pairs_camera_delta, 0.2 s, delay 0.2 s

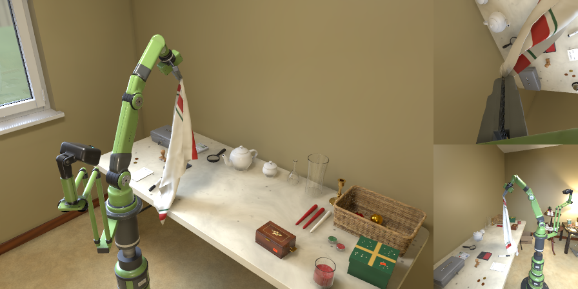R -173 -309 1706, 32 52 79, -68 71 -19, 2. Camera 1153, 0 -89 -45

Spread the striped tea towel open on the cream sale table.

position x=+18 y=+3 z=-5 rotation rx=+5.1 ry=+10.0 rz=+13.3 grip=+2
